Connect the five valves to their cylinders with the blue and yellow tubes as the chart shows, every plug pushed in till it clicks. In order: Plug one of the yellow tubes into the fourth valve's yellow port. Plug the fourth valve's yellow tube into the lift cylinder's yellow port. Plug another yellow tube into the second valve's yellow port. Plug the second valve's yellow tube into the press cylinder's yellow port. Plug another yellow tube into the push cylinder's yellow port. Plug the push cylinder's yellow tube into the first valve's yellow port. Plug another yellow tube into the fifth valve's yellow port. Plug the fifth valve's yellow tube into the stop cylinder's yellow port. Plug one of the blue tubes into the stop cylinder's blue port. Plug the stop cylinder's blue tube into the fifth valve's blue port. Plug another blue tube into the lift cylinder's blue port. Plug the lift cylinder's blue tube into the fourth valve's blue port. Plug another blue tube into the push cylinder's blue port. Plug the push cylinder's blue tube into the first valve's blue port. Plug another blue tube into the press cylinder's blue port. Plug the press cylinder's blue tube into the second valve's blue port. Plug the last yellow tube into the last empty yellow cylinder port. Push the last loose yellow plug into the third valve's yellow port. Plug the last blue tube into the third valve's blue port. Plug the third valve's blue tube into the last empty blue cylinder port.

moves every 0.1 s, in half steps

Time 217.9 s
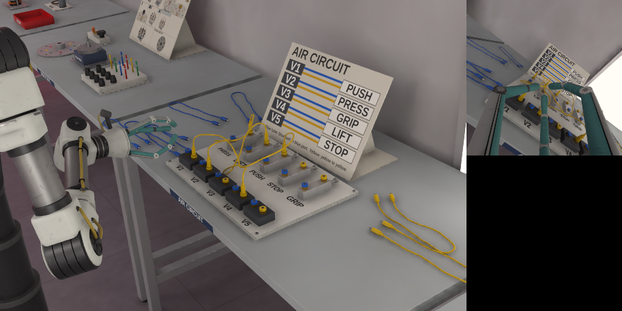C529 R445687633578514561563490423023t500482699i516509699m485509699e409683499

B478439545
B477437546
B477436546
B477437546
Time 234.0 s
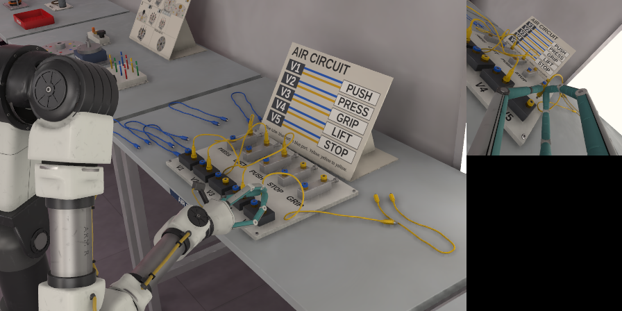C529 R502705575565513575576487436004t500490698i506505698m497507698e420679438

hold
R498498500
R498500500502500500500
R496504498504500502500
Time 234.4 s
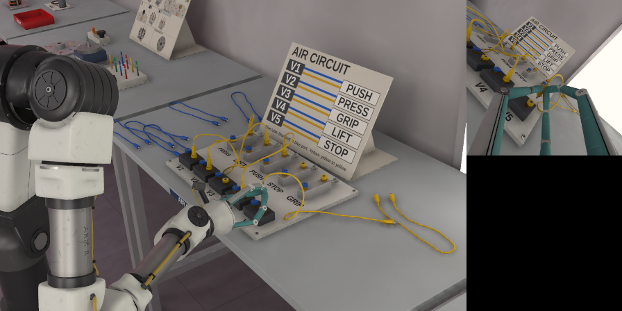C529 R502705575565513575576487436004t500491698i505505698m497507698e420679438

R494508497507500507500
R494510495509502511500
R494512495511502513500
R494512497511502511500
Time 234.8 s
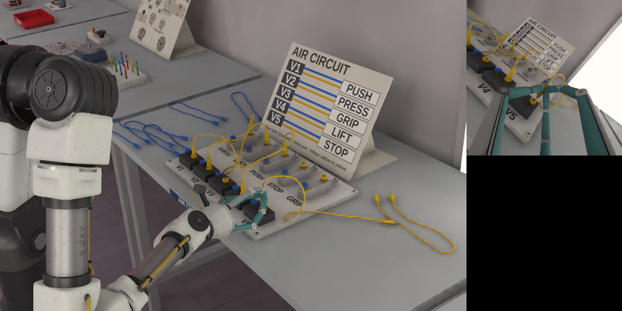C529 R501707574565513575576495435004t500491698i505505698m497507698e417679438

R496512500
R500508502506500505500
R504506504502500502500
R505506507
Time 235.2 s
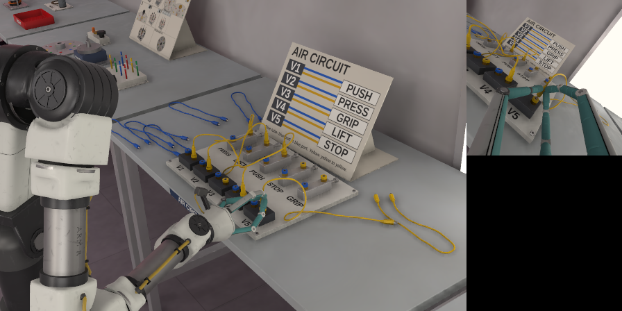C529 R501708575565513575576499435004t500491698i505505698m497507698e415679439

R503506506i481487490m520482488
R500506504
R498508500
R498510498
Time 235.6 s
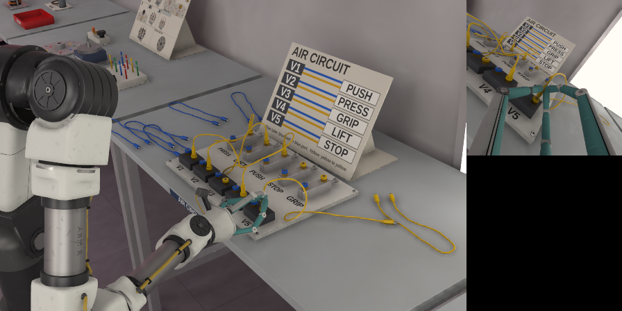C529 R502709575565513575576499435004t500491698i506505698m498507698e415680440

R498510498t500519493i477485488m522480486
Rt500522491i474483485m525478483
Rt500525490i471482483m528476481
R498506500
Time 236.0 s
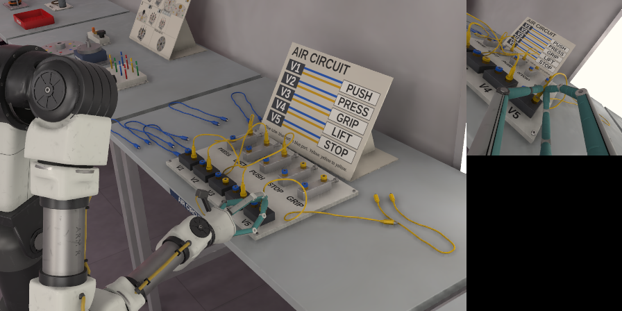C529 R501710575565512575576499435003t500491697i506505698m498507698e415680441

hold
hold
R498510500
R498514500
